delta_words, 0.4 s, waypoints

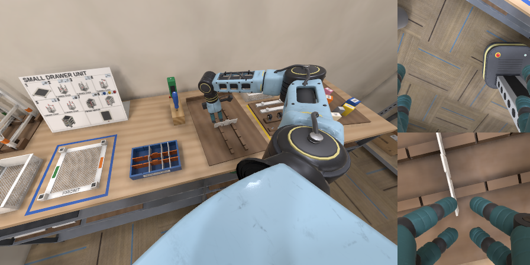R 99 518 487, 27 96 1, 7 -1 -100, 12, tips 18 -14 131, 19 14 131, -19 14 131, -19 -14 131. L -534 259 -113, 0 100 0, 75 0 66, 112, tips 19 66 131, 19 -66 131, -19 -66 131, -19 66 131. Base. Head -41 53. Camera 1402, 0 80 60, 100 0 0

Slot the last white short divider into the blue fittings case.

R right 43 down 3 away 25 tipaway 1 ccw 12 tipright 1 close 1t500500500i500499500m500500500r500500500 L right 0 tipaway 0 B500500500 E501500
